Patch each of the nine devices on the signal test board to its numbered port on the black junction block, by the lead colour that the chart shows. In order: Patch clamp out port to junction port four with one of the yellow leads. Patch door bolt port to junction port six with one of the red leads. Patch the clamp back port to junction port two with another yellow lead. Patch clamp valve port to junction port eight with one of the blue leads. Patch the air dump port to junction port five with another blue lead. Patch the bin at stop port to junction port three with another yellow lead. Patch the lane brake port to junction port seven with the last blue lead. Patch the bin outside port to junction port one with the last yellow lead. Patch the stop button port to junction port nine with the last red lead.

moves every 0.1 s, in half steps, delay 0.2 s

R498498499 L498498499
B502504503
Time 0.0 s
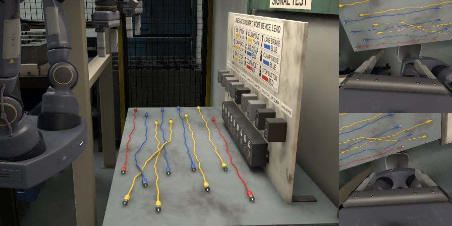C516 R453538554500600500481500402110e401486495 L467530629500600500482500402110e391487636

B507514511
B513528522
B518541531
B522548537
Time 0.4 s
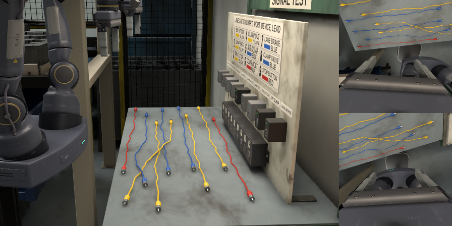C516 R455538558500600501484501401110e404486498 L468530633500600501484501401110e392487638

B524552540
B523551540
B520547536
B516537528
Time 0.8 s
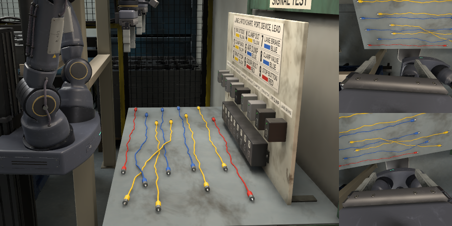C516 R469538587500600500495500400110e423486519 L473530663500600500495500400110e396487657

B512525519
B505510508
hold
hold
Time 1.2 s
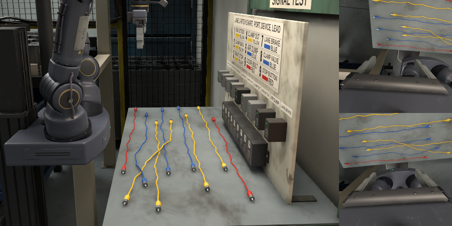C516 R475538607500600500502500400110e436486538 L474530684500600500502500400110e397487673

R499500502
hold
hold
hold
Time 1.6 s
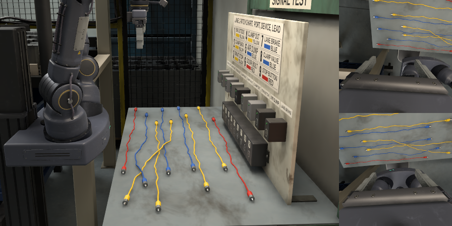C516 R475538606500600500502500400110e437486538 L474530683500600500502500400110e397487674

hold
R498502499 L498502499
R498512499e500512500 L498512499e500512500
R498524499e500528500 L498524499e500526500
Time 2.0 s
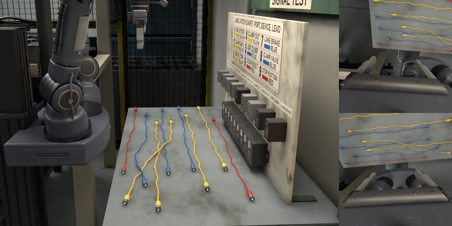C516 R475538606500600500502500400110e437486538 L474530683500600500502500400110e398487674

R498536499e500538500 L498534499e500538500
R498546499e500542500 L498546499e500542500
R498552499e500542500 L498552499e498542499
R500546498e500542500 L498546499e500542498
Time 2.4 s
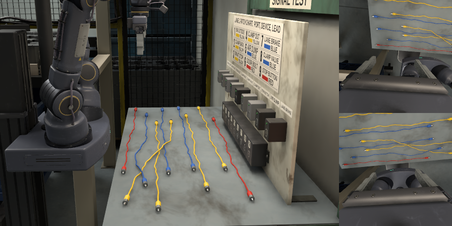C516 R475545606500600500502500400110e437491538 L474537683500600500502500400110e397491674

R500540498e500542500 L498540499e500542500
R498540499e500542500 L498540499e500544502
R498538499e500540500 L498538499e500542500
R498540499e500542500 L498538499e500540500
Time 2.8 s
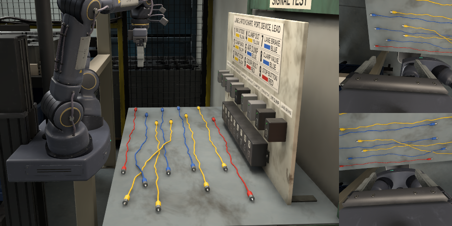C516 R475555606500600500502500400110e437500538 L474547683500600500502500400110e397501673

R498540499e500542500 L498540499e500542500
R498540499e500542500 L498540499e500542500
R498540500e500542500 L498540499e500542500
R498542499e500542500 L500540498e500542500
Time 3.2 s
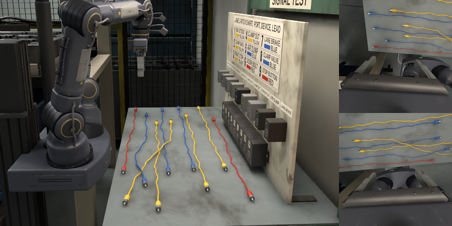C516 R475564606500600500502500400110e437509538 L474556683500600500502500400110e397510674

R498540499e500542500 L500540498e500542500
R498536499e500542500 L498536499e502542500
R498526499e500540502 L498524499e502540501
L498510499
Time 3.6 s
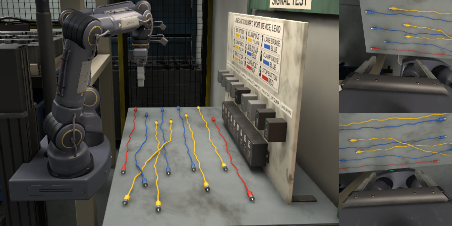C516 R475573606500600500502500400110e437518538 L474565683500600500502500400110e397518674

hold
hold
hold
hold
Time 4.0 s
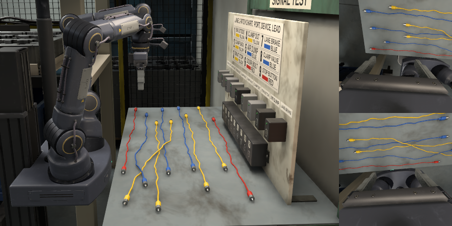C516 R475575606500600500502500400110e437523538 L474567683500600500502500400110e398524674

R513508487499508496495 L512508507501492496495
R529516475500518492488 L526518514500482492488
R541522464499526488500 L538528522502472489500
R547524458499532486480 L545530526503468485480
R553524454498534484500 L550532527505466485500
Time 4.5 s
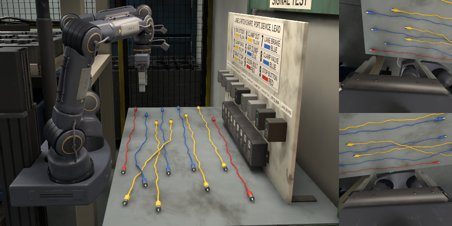C516 R478577604503600500496500400110e436523537 L476569684503600500509500400110e398523674

R552526453496534484492 L550534527505466485483
R552526453494534485500 L550534529505466485500
R553526454494534485493 L550532529506466484493
R553526454494534485500 L550532527507466486500
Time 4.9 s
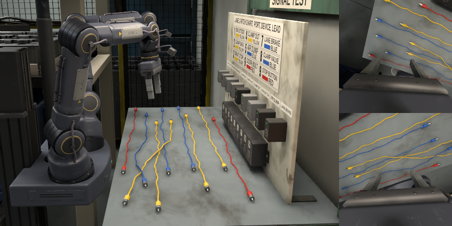C516 R489583594513599496471500404082e434523535 L487577690512599505533500406082e403523676

R551526455492532485492 L550532527509466486492
R553526454492534485500 L550532529509466486500
R553526454491534488492 L550532527509466487493
R552526453489534488500 L550534529511466487500
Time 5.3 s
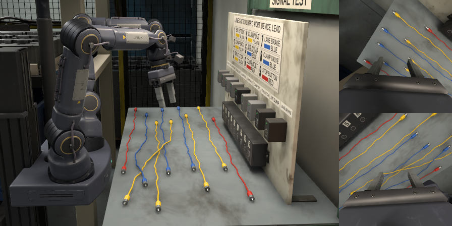C516 R501588585521597487448500415067e436524535 L499584697520597514556500417067e409524679

R552526453489534488493 L550532529512466489492
R552526453489534488500 L548532528512466489500
R552526453489534488492 L550532527514466489492
R551526455487534491500 L548532528514466490500
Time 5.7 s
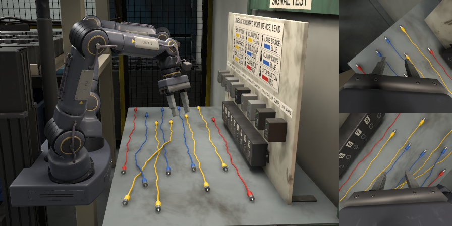C516 R513594575524593474428499431052e442525539 L510591703523594527576500434052e419526684

R551526455487532491493 L548532528515466492494
R551528455486532491500 L548534530515466492500
R552530453486534493495 L550536527515466492494
R553532454486534495500 L550538527515464494500
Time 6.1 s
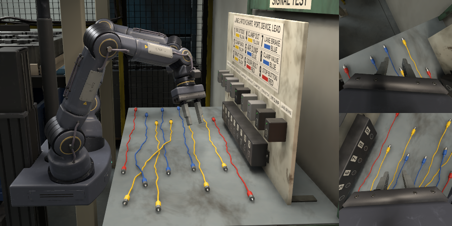C516 R525600565522589460413500451037e451528544 L521599710520589542590500456038e432530688

R549536455485534495500 L548540528516466496500
R546542458485534495500 L543544527516466496500
R546548458485532495500 L541548525516466496500e585558494
R537544466487526497500 L535544518514472499500
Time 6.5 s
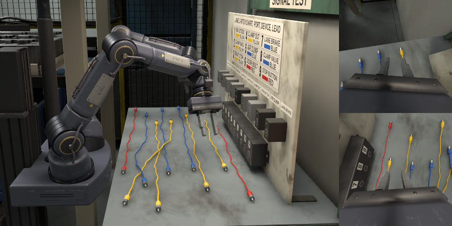C516 R537608555513583446403499475032e463535552 L532607716511583555598500481032e450538688

R527534475489520498497 L524534515510480500497
R511516485496512499497 L512516505506490499497
R501504496500504498497 L500502500502498500497
R498498499500500498497 L498496499
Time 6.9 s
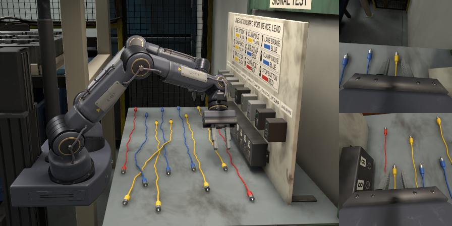C516 R545617548502577436400499496032e475546558 L540617721499577564600500502032e465549686

R498498499500498500497 L498498499500500500500
hold
hold
hold
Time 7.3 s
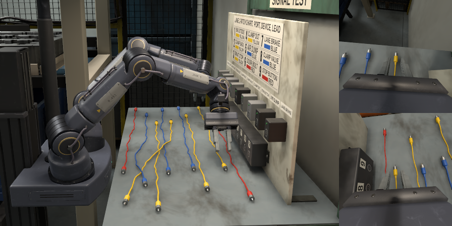C516 R545618548502576436400500497029e475546558 L540618721498577564600500503029e466549686

hold
hold
L498496499
R498498499
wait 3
R499516486 L499514515
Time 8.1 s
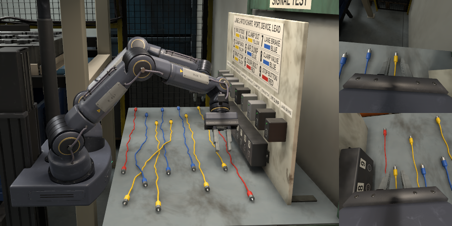C516 R545617548502577436400500497029e475546558 L540617721498577564600500503029e466549686

R502532473500502500500 L500530527
R503542468 L501542529
R500542475 L501542522
R499540486e514514490 L499538513
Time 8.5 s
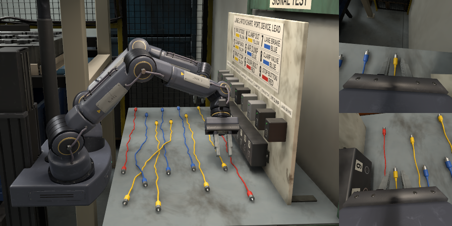C516 R546622544501577436400500498029e476547557 L540622725498577564600500503029e467551687

R499530494 L499528502
R498518499 L498516499
hold
hold
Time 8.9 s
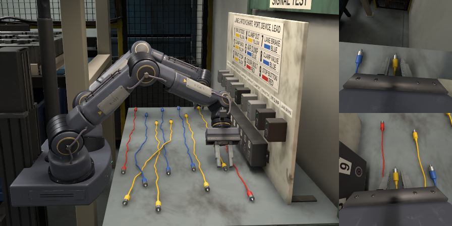C516 R546630542501576436400500498029e479550556 L541630727498577564600500503029e469554689

R498500500500500500471 L498498499500500500471
hold
hold
hold
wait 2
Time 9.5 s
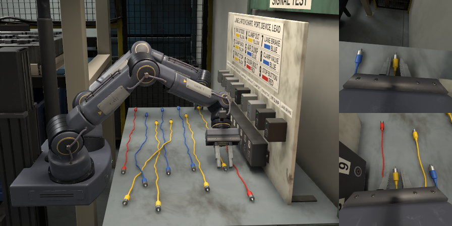C516 R546630542501576435400500498021e479550556 L541630727498577564600500503016e469554689

hold
hold
R495472497500498500500 L498468499500502500500
R491440498500494500500 L494438499500506500500
R485408499502490500500 L487408497500510498500
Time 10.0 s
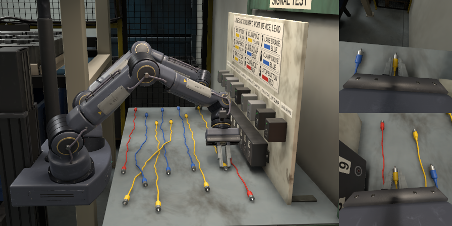C516 R546630542501576435400500498014e479550556 L540630727498577564600500503013e469554689

R480396501500486500500 L479396497500514498500e449454502
R471388501500484500500 L472388494500516500500e439452502
R466392504500480500500 L467392491500518502500e436454499
R465404510500472500500 L472414476500520500500
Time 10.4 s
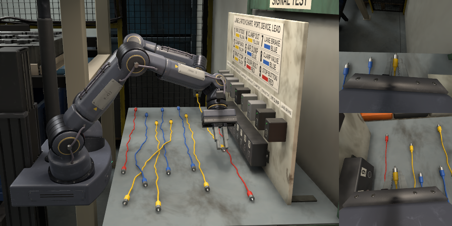C516 R543610542507577436401500489014e471541553 L538610727504577564600499494013e461546688

R470422520498466500500 L478438460500522500500
R477440526500464500500 L484456448500522500500
R483456531500462500500 L488464441500524500500
R489470531500462500500 L493474436500524500500
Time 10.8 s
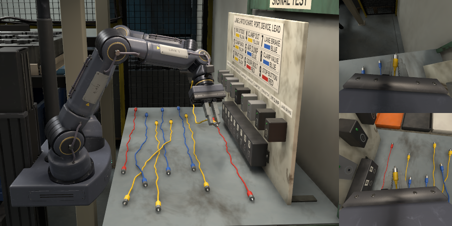C516 R536591546521576439405500467014e457531548 L532593721514577563598500479013e448537687

R489476533500462500500 L495482429500524500500
R491480533500462500500 L496490413500528500500
R492482535500460500500 L498494396500532500500
R492484535502462500500 L499498391500532500500
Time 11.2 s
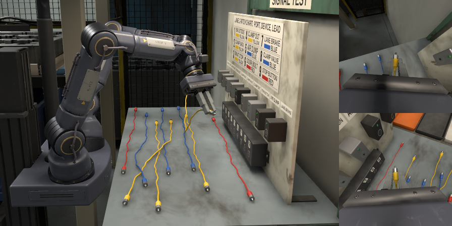C516 R534585553537576447418500442014e447527543 L531589706525577559592500461013e441532685

R492484535502462500500 L500500389500534500500
R492486535500460500500 L500498389500534500500
R492486535500460500500 L500498387498534500500
R494486534500462500500 L500500389498534500500e509500494
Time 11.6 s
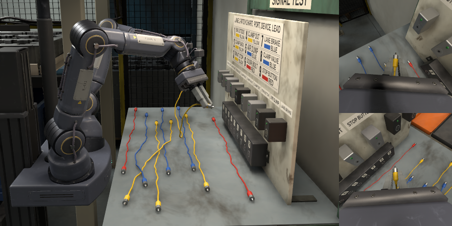C516 R533582560551576461439500421014e441525539 L531589683539576551579500439013e437529682

R494486534500462500500 L498500389500534500500e513502495
R496488534500460500500 L500498387500536500500
R500494533502462501500 L500498387500536500500
R509500529502462500500 L500500389498534500500
